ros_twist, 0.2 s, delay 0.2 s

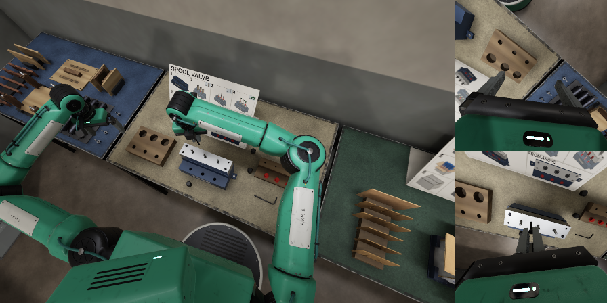R 503 161 228, 0 0 -100, 35 -94 0, 9. L 432 519 231, 0 0 -100, -37 93 0, 110. Base. Camera 209 -113 942, 36 18 -92, 31 -95 -7

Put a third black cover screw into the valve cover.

right_twist: {linear: {x: -0.053, y: 0.110, z: -0.065}, angular: {x: 0.03, y: 0.02, z: 0.39}}
right_gripper: {position: 0.000}
left_twist: {linear: {x: -0.002, y: 0.001, z: 0.000}, angular: {x: 0.00, y: 0.00, z: 0.00}}
left_gripper: {position: 0.110}
cmd_vel: {linear: {x: 0.000, y: 0.000}, angular: {z: 0.00}}
